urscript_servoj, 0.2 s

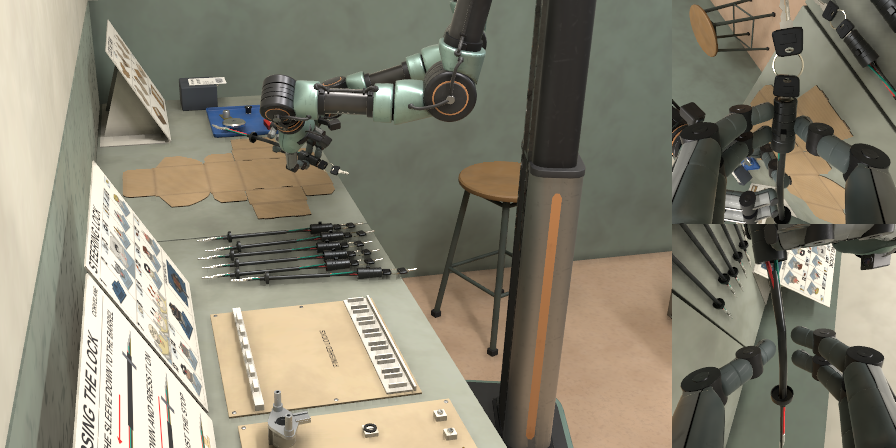R joints -5 -6 76 81 -57 -112, 477 9 182, 48 85 -21, -1 24 97, 13, tips 0 -16 146, 12 14 147, -12 14 147. L joints 4 -3 87 40 -100 -117, 403 65 167, -16 -66 -73, 46 60 -65, 15, tips 0 16 144, 12 -16 146, -12 -16 146. Torso joints 931. Base. Camera 212 1824 804, 7 -91 -41, -100 -8 1
servoj([-0.0831, -0.1093, 1.3250, 1.4170, -0.9968, -1.9571]) # right
rq_move(229) # right
set_thumb([0.000, -0.016, 0.146]) # right
set_index([0.012, 0.014, 0.147]) # right
set_middle([-0.012, 0.014, 0.147]) # right
servoj([0.0739, -0.0472, 1.5121, 0.6935, -1.7422, -2.0487]) # left
rq_move(225) # left
set_thumb([0.000, 0.016, 0.144]) # left
set_index([0.012, -0.016, 0.146]) # left
set_middle([-0.012, -0.016, 0.146]) # left
set_torso([0.931])
set_base([0.000, 0.000, 0.0000])

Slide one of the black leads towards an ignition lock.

servoj([-0.0719, -0.0514, 1.3400, 1.4524, -1.0157, -1.9073]) # right
set_index([0.012, 0.013, 0.147]) # right
set_middle([-0.012, 0.013, 0.147]) # right
servoj([0.0748, -0.0476, 1.5110, 0.6930, -1.7421, -2.0487]) # left
rq_move(255) # left
set_thumb([0.000, -0.005, 0.134]) # left
set_index([0.012, 0.003, 0.137]) # left
set_middle([-0.012, 0.004, 0.137]) # left
set_base([0.000, 0.000, -0.0001])
